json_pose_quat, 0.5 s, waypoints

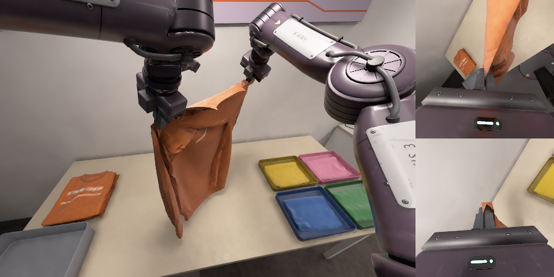R 797 -309 651, 66 -11 -74, -66 -57 -50, 3. L 490 51 650, 33 26 -91, -69 -59 -42, 3. Base. Head -8 38. Camera 141 -30 861, 78 -10 -62, -14 -99 -1
{"right": {"position": [0.797, -0.309, 0.651], "rotation": [0.118, -0.818, 0.450, -0.338], "gripper": 0.003}, "left": {"position": [0.490, 0.051, 0.650], "rotation": [0.191, -0.887, 0.409, -0.098], "gripper": 0.003}, "base": [0.000, 0.000, 0.000], "head": [-0.141, 0.663]}

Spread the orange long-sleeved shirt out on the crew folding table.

{"right": {"position": [0.799, -0.313, 0.651], "rotation": [0.111, -0.821, 0.440, -0.347], "gripper": 0.004}, "left": {"position": [0.487, 0.055, 0.650], "rotation": [0.195, -0.885, 0.413, -0.090], "gripper": 0.001}}
